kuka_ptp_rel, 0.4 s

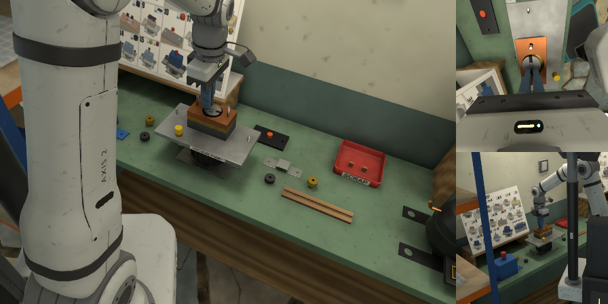R joints -67 13 110 0 56 -84, 241 420 170, 0 0 -100, -49 -87 0, 5. Torso joints 455. Base. Camera 206 -188 648, 11 68 -72, 99 -8 8

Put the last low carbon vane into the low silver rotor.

PTP_REL {A1 0.06, A2 0.24, A3 0.38, A4 -0.01, A5 -0.61, A6 -0.04}
GRIP(0.0)
